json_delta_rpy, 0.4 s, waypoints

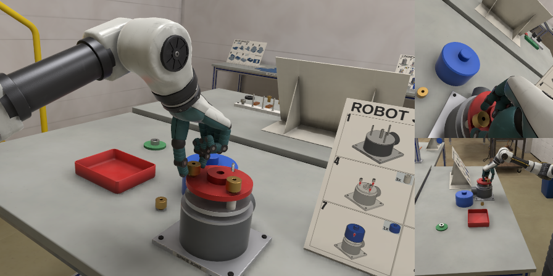R 495 -582 153, 0 0 -100, 100 -4 0, 18, tips 15 24 125, 15 70 125, 6 43 74, -10 40 66, -21 39 59. Base. Camera 79 -900 387, 77 54 -33, 60 -80 8

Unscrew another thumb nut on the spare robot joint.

{"arm": {"position": {"x": 1.5, "y": -0.3, "z": 0.3}, "rotation": {"roll": 0.3, "pitch": -0.3, "yaw": -11.7}, "grip": 0.18, "thumb": {"thumb_x": 0.0, "thumb_y": 0.1, "thumb_z": -0.8}, "index": {"index_x": -0.1, "index_y": -1.2, "index_z": -0.1}, "middle": {"middle_x": 0.0, "middle_y": 0.3, "middle_z": 0.1}, "ring": {"ring_x": 0.0, "ring_y": 0.0, "ring_z": 0.2}, "little": {"little_x": 0.2, "little_y": 0.2, "little_z": -0.3}}, "base": {"forward": -0.1, "left": 0.1, "turn_left": -0.1}}
